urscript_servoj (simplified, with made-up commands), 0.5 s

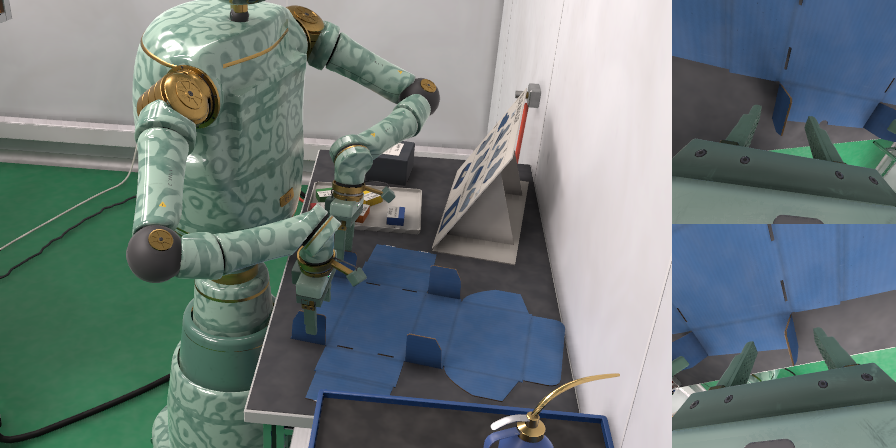R joints 45 58 -66 122 96 -95 77, 337 -224 926, -4 18 -98, 16 -97 -18, 80. L joints 69 21 -101 121 82 -90 141, 283 3 924, 4 -19 -98, 17 -97 20, 62. Torso joints 414. Base. Camera 920 -1424 1912, -36 78 -51, 90 43 3
right: servoj([0.7855, 1.0176, -1.1441, 2.1262, 1.6756, -1.6561, 1.3449])
right: rq_move(70)
left: servoj([1.2075, 0.3695, -1.7607, 2.1116, 1.4231, -1.5681, 2.4534])
left: rq_move(111)
set_torso([0.414])
set_base([0.000, 0.000, 0.0000])

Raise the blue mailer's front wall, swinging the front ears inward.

right: servoj([0.9270, 0.6837, -1.2121, 1.6536, 1.6158, -1.7987, 1.2867])
right: rq_move(12)
left: servoj([1.2664, 0.1803, -1.8994, 2.0763, 1.5003, -1.8008, 2.7443])
